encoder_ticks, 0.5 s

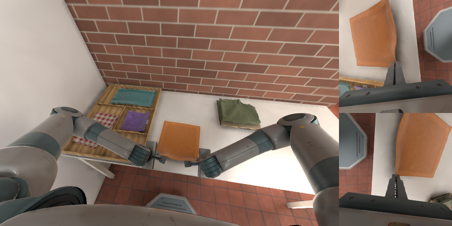R joints 68 28 -126 131 22 -85 32, 400 -128 844, 39 0 -92, 92 0 39, 3. L joints 58 38 -114 133 16 -79 19, 402 120 849, 39 -14 -91, -92 0 -39, 3. Torso joints 858. Base. Head 8 50. Camera 131 11 1579, 63 9 -77, 14 -99 0
2817,2363,613,3541,2297,1086,2414,3,2705,2476,755,3557,2230,1154,2260,3,858,0,0,2048,2138,2617

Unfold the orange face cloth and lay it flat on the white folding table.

2741,2359,600,3559,2187,1003,2434,6,2643,2471,726,3578,2105,1097,2288,0,857,0,0,2048,2138,2617
